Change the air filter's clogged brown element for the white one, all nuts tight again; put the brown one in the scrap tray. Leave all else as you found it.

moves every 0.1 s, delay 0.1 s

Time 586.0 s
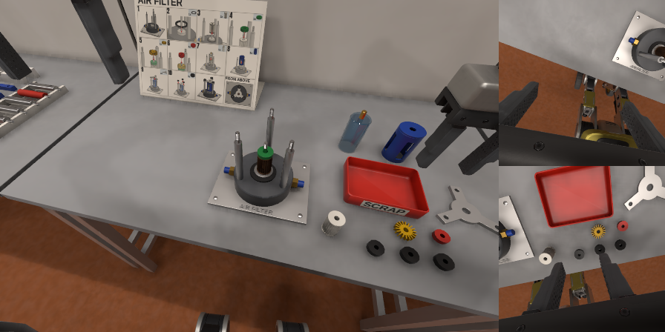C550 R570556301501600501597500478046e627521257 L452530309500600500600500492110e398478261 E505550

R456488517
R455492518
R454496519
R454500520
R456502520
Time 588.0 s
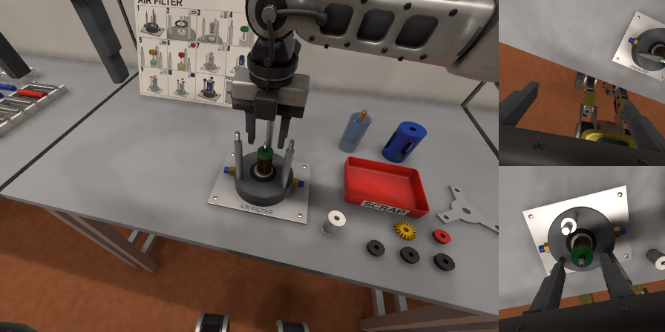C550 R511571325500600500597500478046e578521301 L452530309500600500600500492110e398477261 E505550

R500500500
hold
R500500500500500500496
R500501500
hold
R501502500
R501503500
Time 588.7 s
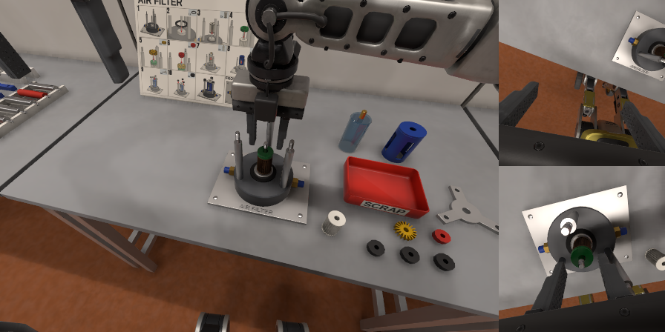C550 R511572325500600500597500478042e578521301 L452530309500600500600500492110e398477261 E505550

R500504500
R499505500
R499506500
R500507500
R501507500
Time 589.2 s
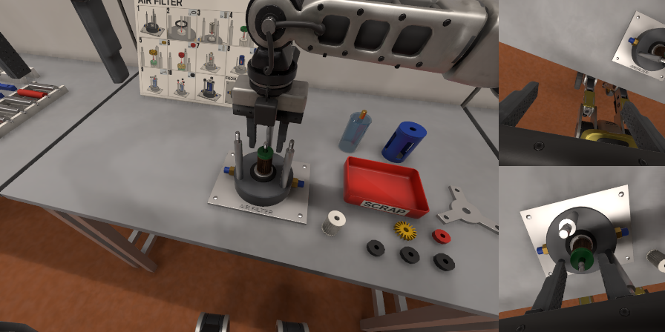C550 R511574325500600500597500478042e578522301 L452530309500600500600500492110e398477261 E505550

R501506500
R500505500
R500504500
R500503500
R500503500
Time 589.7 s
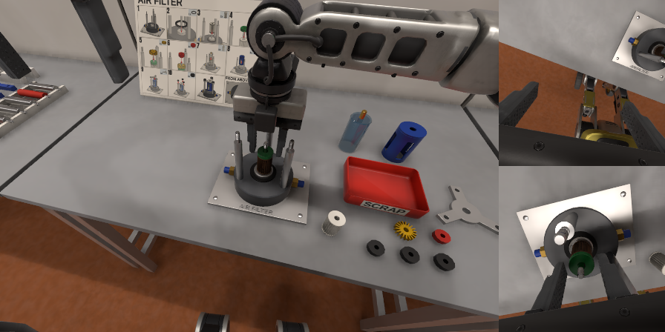C550 R511577325500600500597500478042e579524301 L452530309500600500600500492110e398477261 E505550

hold
hold
hold
R500500500500500500493
hold
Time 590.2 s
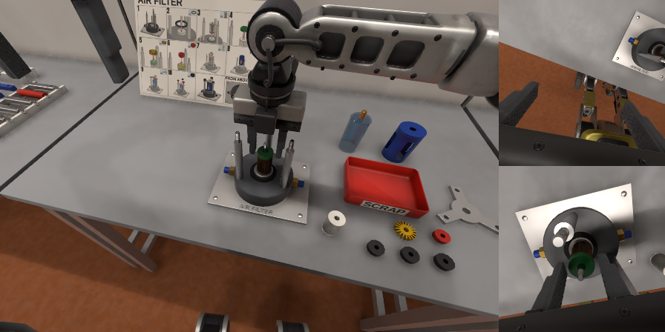C550 R511578325500600500597500478042e579524301 L452530309500600500600500492110e398477261 E505550

R500500500500500500493
hold
R500500500500500500493
hold
R500500500500500500493
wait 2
R500499500
R500498500
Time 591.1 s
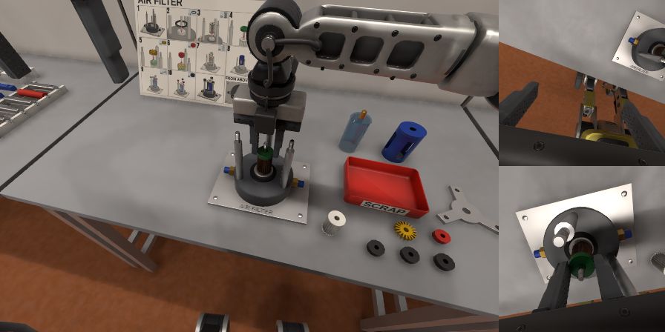C550 R511578325500600500597500478032e579524301 L452530309500600500600500492110e398477261 E505550

R500496500
R500495500
R500495500
R500495500
R500495500
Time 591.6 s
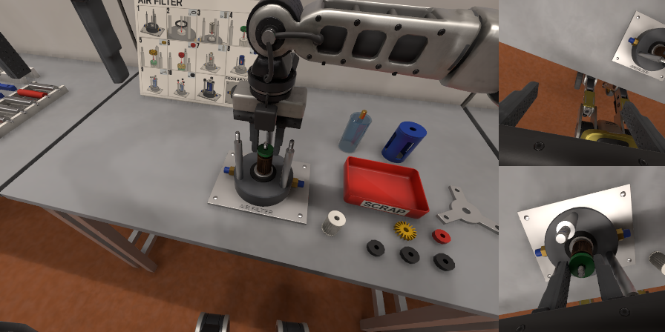C550 R511576325500600500597500478032e579523301 L452530309500600500600500492110e398477261 E505550

R500495500
R500495500
R500495500
R501494500
R501494500
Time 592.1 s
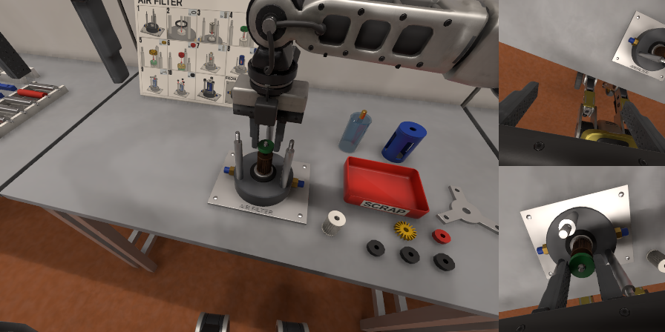C550 R511573325500600500597500478032e579522301 L452530309500600500600500492110e398477261 E505550

R500495500
R500495500
R500494500
R500494500
R500495500e499494500
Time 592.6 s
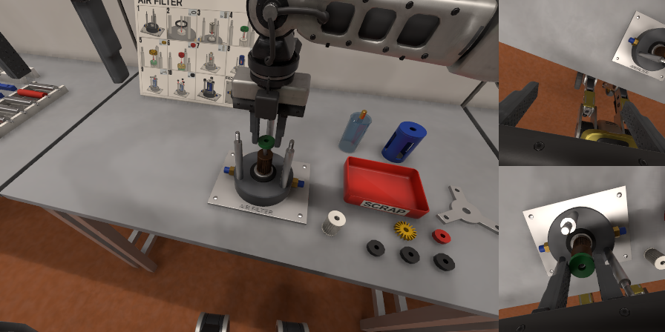C550 R511570325500600500597500478032e579521301 L452530309500600500600500492110e398477261 E505550

hold
hold
hold
hold
R500496499
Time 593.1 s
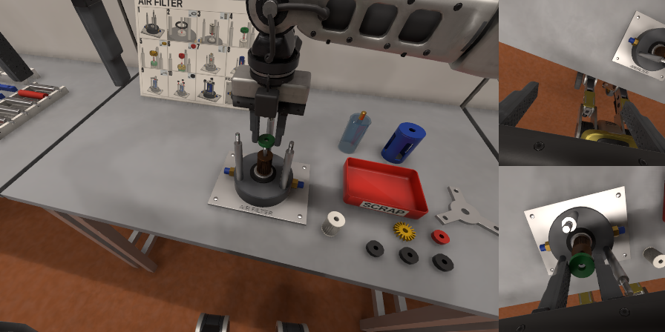C550 R511570325500600500597500478032e578520301 L452530309500600500600500492110e398478261 E505550

R500492500
R500490500
R500491501
R500491501
R500491500
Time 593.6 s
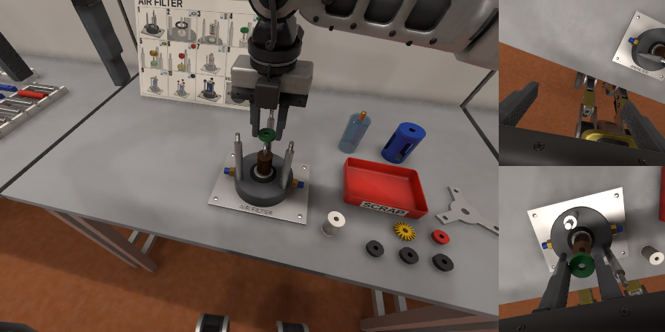C550 R511566326500600500597500477032e578518301 L452530309500600500600500492110e398478261 E505550

R500491500
R500490499
R500487499
R501484500
R503480500
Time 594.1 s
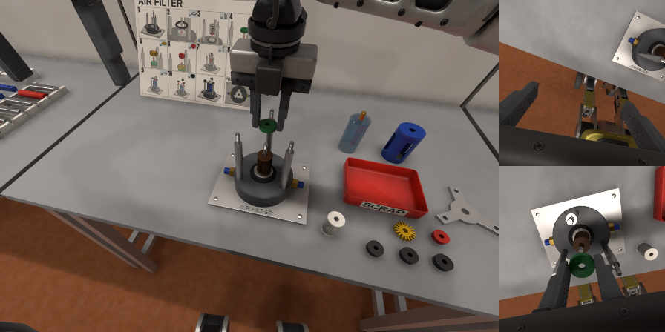C550 R511561325500600500597500478032e578515300 L452530309500600500600500492110e398478261 E505550

R507478498
R519483492
R530490487
R539498483
R542503481
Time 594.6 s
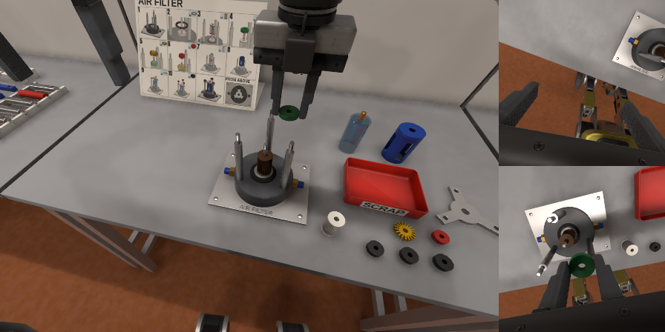C550 R521551321500600501597500478032e585512297 L452530309500600500600500492110e398478261 E505550

R543507480
R544510480
R544513480e540508471
R542515480
R538520481
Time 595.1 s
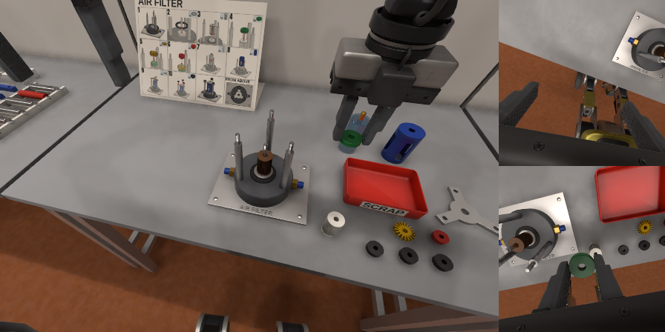C551 R542557309500600501597500477032e605516282 L449531307500600500600500491110e395478259 E505550

R536525482
R531530482
R526534483
R522537486
R519540489
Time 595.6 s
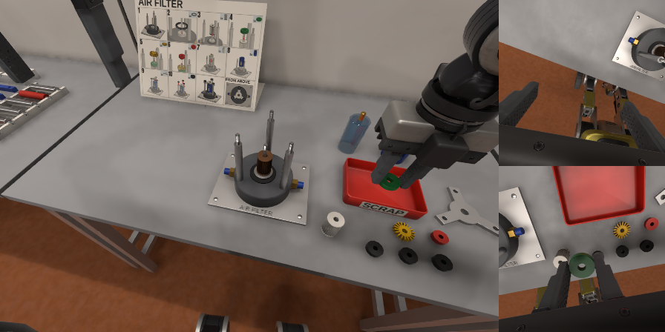C551 R559573299500600501597500477032e620525265 L449531307500600500600500491110e395478259 E505550

R514541493
R508540495
R505537497
R504533499
R502528501
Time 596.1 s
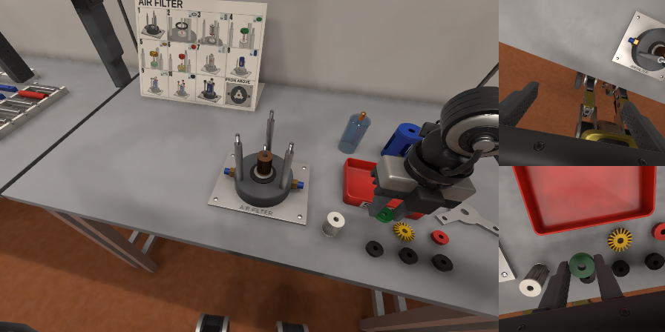C551 R564594296500600500597500478032e624533257 L449531307500600500600500491110e395478259 E505550

R500524501
R498518501e499503503
R498511501
R499505501
hold
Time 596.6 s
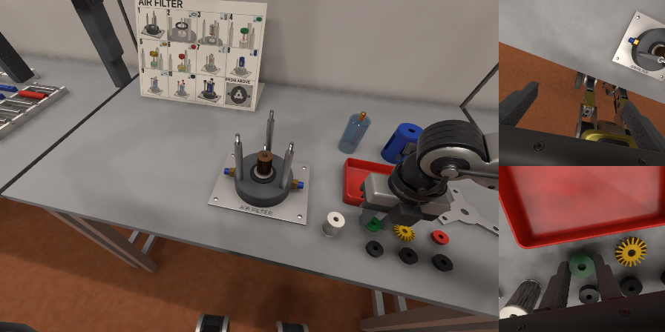C551 R564604296500600500597500477031e624537257 L449531307500600500600500491110e395478259 E505550

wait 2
R500500500
R500501500
R499502501
R499502501
R500502500
R500502499
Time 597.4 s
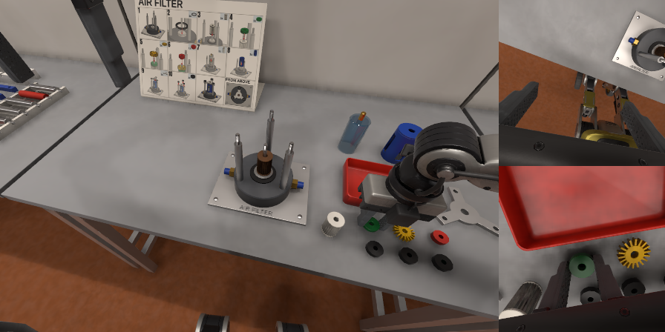C551 R564605297500600500597500477031e623537258 L449531307500600500600500491110e395478259 E505550

R500502499
R500502499
hold
R501502500
R501502500
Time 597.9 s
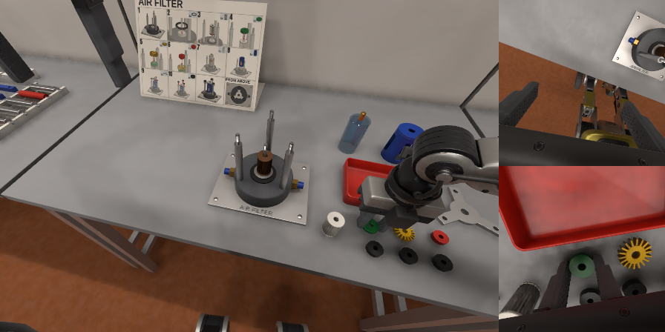C551 R564606296500600500597500477031e623537258 L449531307500600500600500491110e395478259 E505550

R501502500
R500500500
hold
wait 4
R500500500500500500514
R500500500500500500513
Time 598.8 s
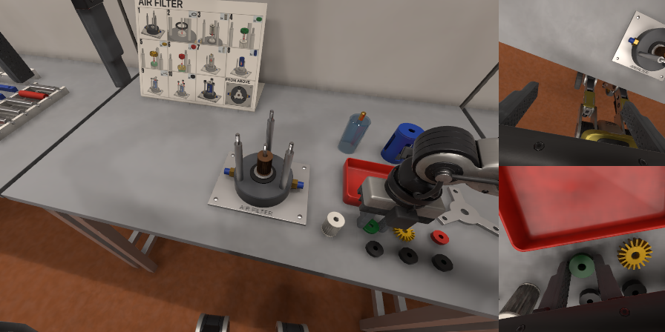C551 R564606296500600500597500477034e623538258 L449531307500600500600500491110e395478259 E505550

hold
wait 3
R500496500
R499492500
R499487500
R500483500
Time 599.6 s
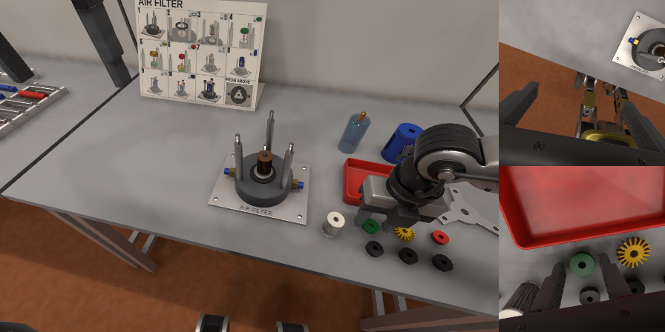C551 R564604296500600500597500477044e624537258 L449531307500600500600500491110e395478259 E505550

R500479500
R500474500
R499468500
R499461501
R497456503
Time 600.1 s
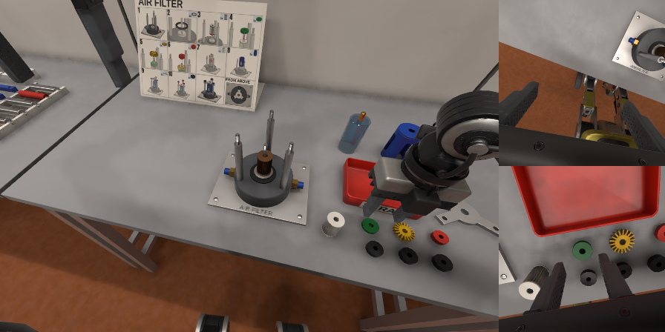C551 R564591296500600501597500477044e624533257 L449531307500600500600500491110e395478259 E505550

R495453504
R490453505
R485456507e489480520
R478461509
R472465512
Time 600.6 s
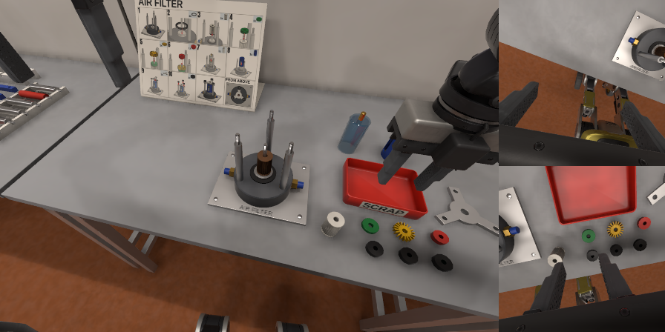C551 R560569298500600501597500477044e621524263 L449531307500600500600500491110e395478259 E505550

R465472515
R461479517
R459487520
R458493522e463488531
R458499523
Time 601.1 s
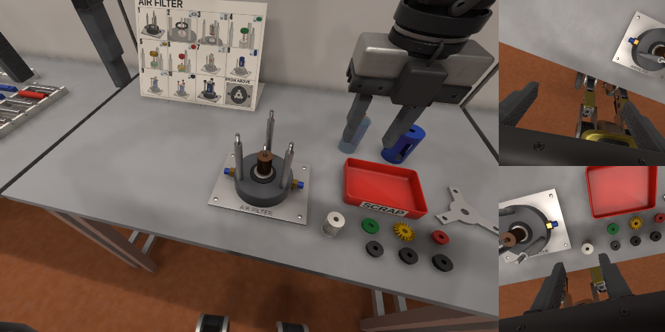C551 R541553307501600500597499477044e606516281 L449531307500600500600500491110e395478259 E505550

R458503523
R458504522
R457504521
R459509519
R465517516
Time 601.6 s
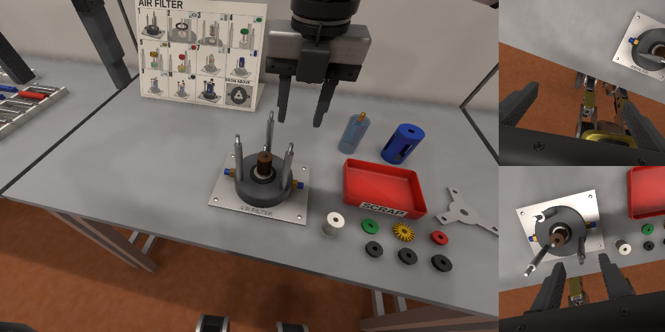C551 R518554319501600500597499477044e584514295 L449531307500600500600500491110e395478259 E505550

R480526511
R494532505
R501532501
R501528500
R500524500
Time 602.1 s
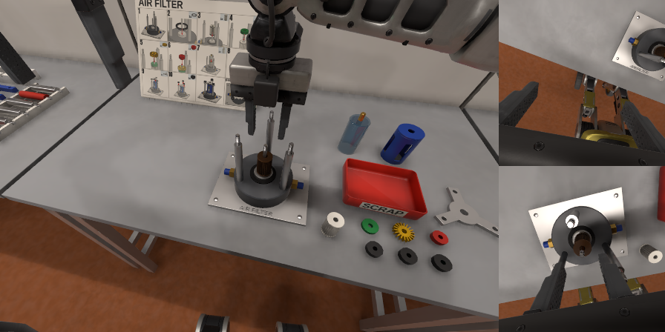C551 R508567323501600500597499477044e575520299 L449531307500600500600500491110e395478259 E505550

R500520501
R500514501
R500510500
R500508499
R500507500
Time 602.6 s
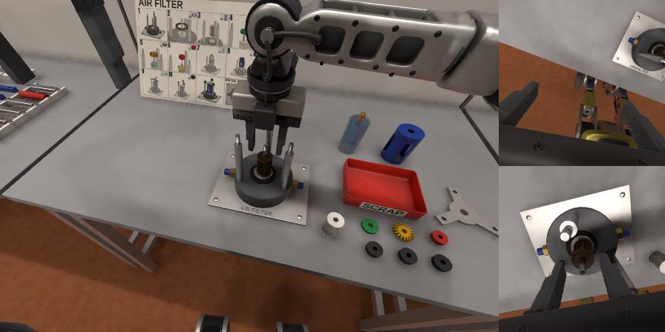C551 R508577324500600500597500477044e576525299 L449531307500600500600500491110e395478259 E505550

R500508500
R500508500
R500508500
R500507501
R500504501
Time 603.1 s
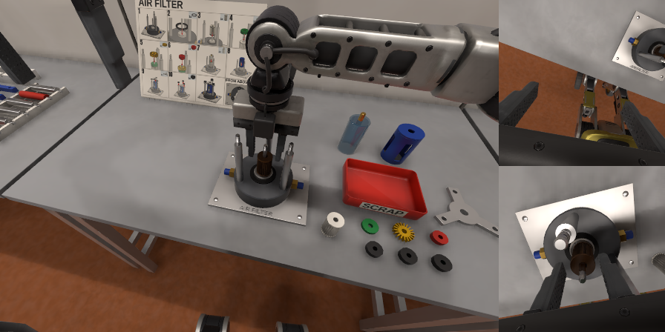C551 R508581323500600500597500477044e576527299 L449531307500600500600500491110e395478259 E505550

hold
hold
R500500500500500500493
hold
R500500500500500500493
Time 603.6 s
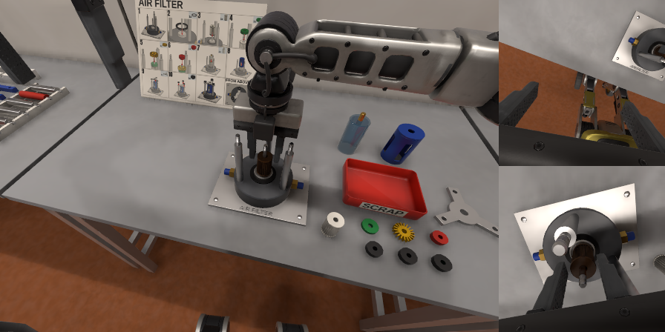C551 R508582324500600500597500477037e576528299 L449531307500600500600500491110e395478259 E505550

hold
R500500500500500500493
hold
R500500500500500500493
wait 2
R500499500
R500498500
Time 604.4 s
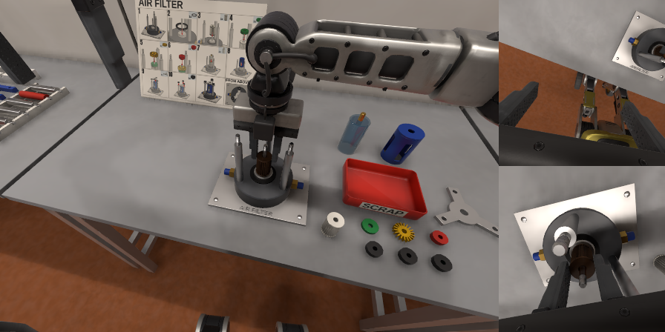C551 R508582324500600500597500477032e576528299 L449531307500600500600500491110e395478259 E505550

R500496500
R500495500
R500494500
R500493500
R500493500
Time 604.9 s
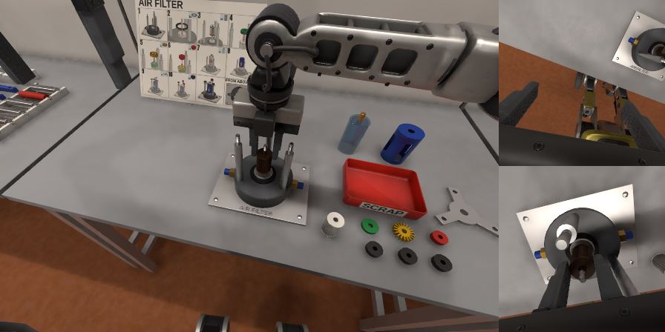C551 R508580324500600500597500477032e576526299 L449531307500600500600500491110e395478259 E505550

R500494500
R500495500
R500495500
R500494500
R500494500
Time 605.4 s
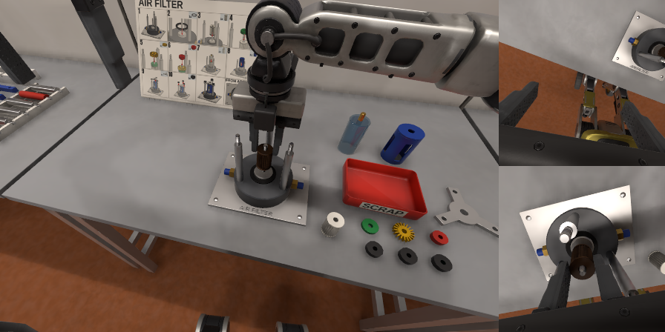C551 R508577324500600500597500477032e576525299 L449531307500600500600500491110e395478259 E505550

R499494500
R499495500
R500494500
R500494499
R500494499
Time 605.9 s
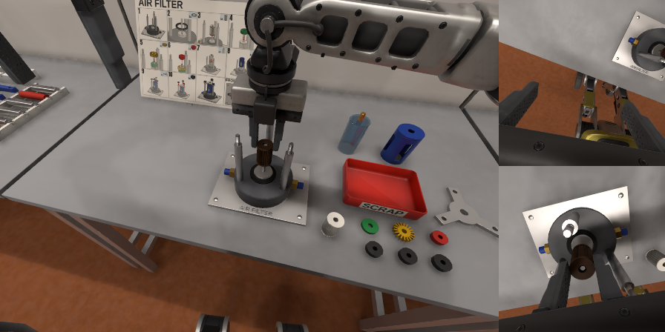C551 R508573324500600500597500477032e576523299 L449531307500600500600500491110e395478259 E505550

R500494500
R500494500
R499494500
R500494500
R500494500
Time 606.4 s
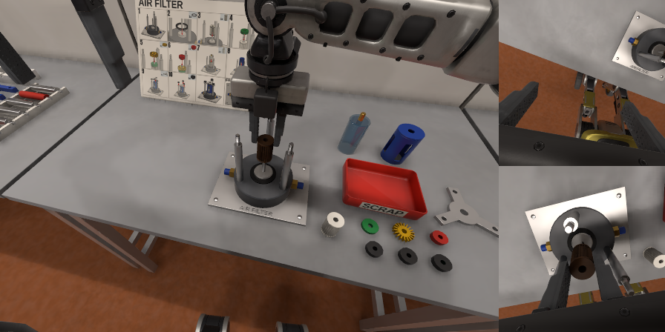C551 R508570324501600501597500477032e576522299 L449531307500600500600500491110e395478259 E505550

R501494500
R501494500
R500494500
R500494500
R500494500
